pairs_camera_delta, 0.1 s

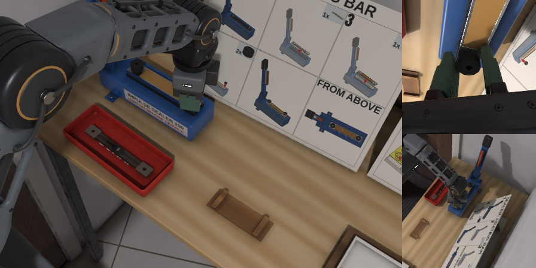R -17 -72 940, -2 58 82, 17 -80 57, 31. Camera 815, 2 -58 -81

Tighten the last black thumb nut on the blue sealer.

position x=+0 y=+0 z=+0 rotation rx=+0.3 ry=-0.7 rz=-1.8 grip=-18
